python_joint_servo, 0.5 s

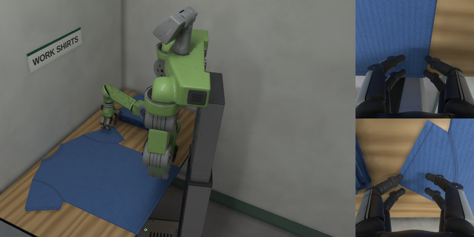R joints 33 -3 32 65 142 115 39, 425 -421 849, 0 0 -100, 34 94 0, 46, tips 18 -31 146, 18 30 147, -18 30 147, -18 -30 147. L joints -96 -14 31 78 140 118 -54, 42 -153 847, 0 0 -100, -34 -94 0, 39, tips 18 28 146, 18 -27 146, -18 -27 146, -18 27 146. Torso joints 829. Base. Camera 33 1262 2195, -1 -81 -59, -99 -5 9
right.servo_j([0.573, -0.054, 0.553, 1.138, 2.477, 2.005, 0.684])
right.gripper.move(0.046)
right.move_thumb(0.018, -0.031, 0.146)
right.move_index(0.018, 0.030, 0.147)
right.move_middle(-0.018, 0.030, 0.147)
right.move_ring(-0.018, -0.030, 0.147)
left.servo_j([-1.681, -0.242, 0.549, 1.367, 2.445, 2.062, -0.936])
left.gripper.move(0.039)
left.move_thumb(0.018, 0.028, 0.146)
left.move_index(0.018, -0.027, 0.146)
left.move_middle(-0.018, -0.027, 0.146)
left.move_ring(-0.018, 0.027, 0.146)
torso.move(0.829)
base.move(0.000, 0.000, 0.000)

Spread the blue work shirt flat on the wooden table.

right.servo_j([0.575, -0.047, 0.543, 1.132, 2.485, 1.993, 0.699])
right.move_index(0.018, 0.031, 0.147)
right.move_middle(-0.018, 0.031, 0.147)
right.move_ring(-0.018, -0.031, 0.147)
left.servo_j([-1.691, -0.223, 0.541, 1.352, 2.452, 2.048, -0.922])
left.gripper.move(0.040)
left.move_index(0.018, -0.028, 0.146)
left.move_middle(-0.018, -0.028, 0.146)
left.move_ring(-0.018, 0.028, 0.146)
